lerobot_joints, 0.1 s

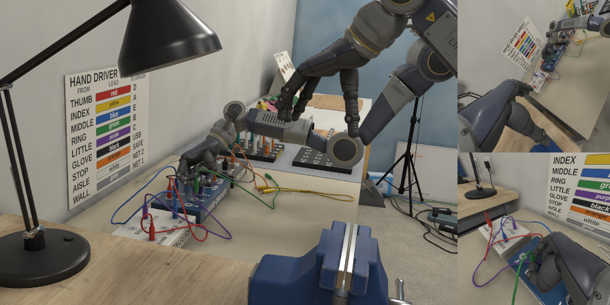R joints 9 41 22 57 32 -75 -19, 640 -237 68, 0 60 -80, 100 0 0, 1, tips 18 35 106, 18 57 108, 7 45 63, -10 43 56, -22 42 51. L joints 48 78 -49 99 86 -93 -9, 480 168 338, 5 2 -100, -59 81 -2, 96, tips 15 12 123, 21 -106 124, 4 -106 125, -13 -107 122, -28 -104 102. Torso joints 599. Base. Camera 745 901 500, -15 -95 -28, -99 14 6
{"right_j1.pos": 9.3, "right_j2.pos": 40.9, "right_j3.pos": 21.6, "right_j4.pos": 56.5, "right_j5.pos": 32.4, "right_j6.pos": -75.0, "right_j7.pos": -18.7, "right_grip.pos": 1, "right_thumb_x.pos": 17.6, "right_thumb_y.pos": 34.6, "right_thumb_z.pos": 106.4, "right_index_x.pos": 18.4, "right_index_y.pos": 56.6, "right_index_z.pos": 108.2, "right_middle_x.pos": 6.6, "right_middle_y.pos": 45.1, "right_middle_z.pos": 62.7, "right_ring_x.pos": -10.0, "right_ring_y.pos": 43.3, "right_ring_z.pos": 55.6, "right_little_x.pos": -21.9, "right_little_y.pos": 41.6, "right_little_z.pos": 50.7, "left_j1.pos": 47.5, "left_j2.pos": 78.1, "left_j3.pos": -49.4, "left_j4.pos": 99.2, "left_j5.pos": 85.7, "left_j6.pos": -93.4, "left_j7.pos": -9.2, "left_grip.pos": 100, "left_thumb_x.pos": 15.1, "left_thumb_y.pos": 12.0, "left_thumb_z.pos": 123.1, "left_index_x.pos": 21.1, "left_index_y.pos": -105.7, "left_index_z.pos": 124.2, "left_middle_x.pos": 4.0, "left_middle_y.pos": -106.2, "left_middle_z.pos": 125.3, "left_ring_x.pos": -12.5, "left_ring_y.pos": -106.9, "left_ring_z.pos": 121.5, "left_little_x.pos": -28.1, "left_little_y.pos": -104.4, "left_little_z.pos": 102.2, "t1.pos": 598.9, "forward.pos": 0.0, "left.pos": 0.0, "turn_left.pos": 0.0}

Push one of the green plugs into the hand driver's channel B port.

{"right_j1.pos": 9.1, "right_j2.pos": 40.9, "right_j3.pos": 21.6, "right_j4.pos": 57.6, "right_j5.pos": 32.3, "right_j6.pos": -75.7, "right_j7.pos": -18.0, "right_grip.pos": 0, "right_thumb_x.pos": 18.0, "right_thumb_y.pos": 40.6, "right_thumb_z.pos": 103.4, "right_index_x.pos": 19.5, "right_index_y.pos": 50.5, "right_index_z.pos": 105.0, "right_middle_x.pos": 6.5, "right_middle_y.pos": 44.8, "right_middle_z.pos": 63.0, "right_ring_x.pos": -10.4, "right_ring_y.pos": 42.8, "right_ring_z.pos": 55.7, "right_little_x.pos": -21.2, "right_little_y.pos": 40.8, "right_little_z.pos": 51.2, "left_j1.pos": 47.5, "left_j2.pos": 78.1, "left_j3.pos": -49.4, "left_j4.pos": 99.2, "left_j5.pos": 85.7, "left_j6.pos": -93.4, "left_j7.pos": -9.2, "left_grip.pos": 100, "left_thumb_x.pos": 15.1, "left_thumb_y.pos": 12.0, "left_thumb_z.pos": 123.1, "left_index_x.pos": 21.1, "left_index_y.pos": -105.7, "left_index_z.pos": 124.2, "left_middle_x.pos": 4.0, "left_middle_y.pos": -106.2, "left_middle_z.pos": 125.3, "left_ring_x.pos": -12.5, "left_ring_y.pos": -106.9, "left_ring_z.pos": 121.5, "left_little_x.pos": -28.1, "left_little_y.pos": -104.4, "left_little_z.pos": 102.2, "t1.pos": 598.9, "forward.pos": -0.1, "left.pos": 0.1, "turn_left.pos": 0.0}
